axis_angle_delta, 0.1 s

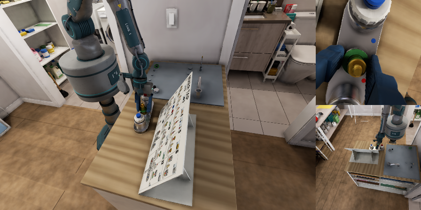R 423 -260 54, -9 -26 -96, -99 -5 11, 39. Base. Camera 694 -761 615, -23 68 -70, 97 24 -8

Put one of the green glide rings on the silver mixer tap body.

position: 0.0 0.0 -0.2; rotation: -0.53 -0.39 -0.75 0.2; gripper: 3.4
